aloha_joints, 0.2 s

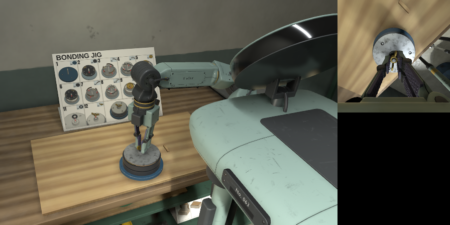R joints 39 115 -60 125 -52 97 145, 484 182 106, 0 0 -100, -76 -65 0, 16. Torso joints 519. Base. Camera -271 462 726, 77 -37 -52, -39 -92 8
[0.676, 2.012, -1.051, 2.187, -0.907, 1.686, 2.539, 0.14, 0.519, 0.000, 0.000, 0.000]

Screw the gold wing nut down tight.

[0.679, 2.011, -1.049, 2.184, -0.907, 1.690, 2.536, 0.47, 0.519, 0.000, 0.000, 0.000]
